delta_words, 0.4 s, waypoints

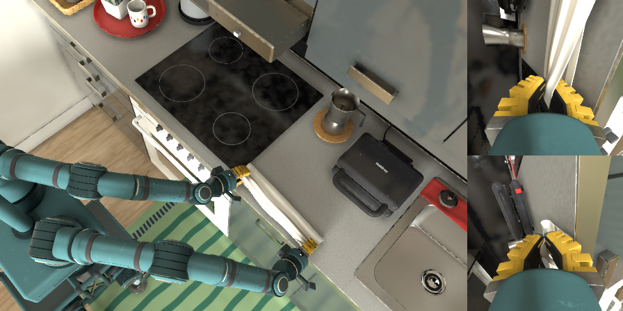R 287 1293 329, 67 38 64, -27 93 -26, 0. L 79 1294 580, 76 37 53, -31 93 -22, 0. Camera 2226, 3 89 45, 100 -3 0

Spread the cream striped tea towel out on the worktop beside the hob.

R right 5 away 5 open 1 L right 4 away 3 cw 1
